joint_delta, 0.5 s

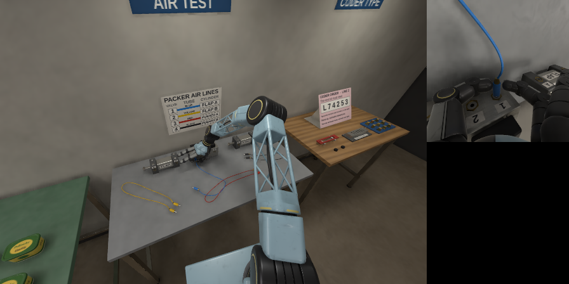R joints 22 64 32 84 1 37 -103, 836 102 35, 5 48 -88, -11 88 47, 17, tips 0 -22 158, 30 124 158, 0 19 160, -30 124 157. Torso joints 604. Base. Camera 22 182 914, 73 -19 -65, -26 -97 0

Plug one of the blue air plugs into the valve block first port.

R500500500500500500500483t500504498i500500499m500492497r500500500
